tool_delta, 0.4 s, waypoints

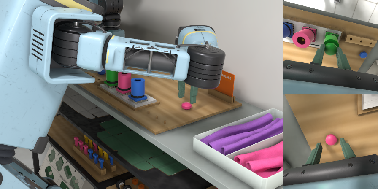R 155 556 1329, 0 100 0, -57 0 82, 50. L -109 484 1507, 0 100 0, -56 0 83, 32. Base. Camera 612, 0 38 92, 100 0 0

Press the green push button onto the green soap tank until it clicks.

R500500500500500500500 L499501508500500500493 B500500500
